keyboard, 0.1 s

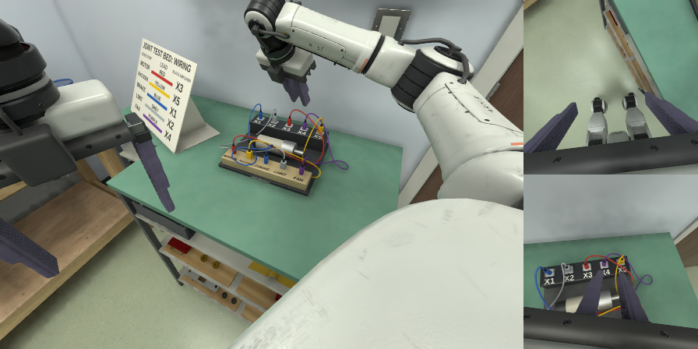R 108 280 600, 39 82 42, 73 0 -68, 28. L -188 245 156, 0 100 0, 76 0 65, 128. Base. Head -40 44. Camera 489, 0 69 72, 100 0 0

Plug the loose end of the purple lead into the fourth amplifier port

R> r4 s5
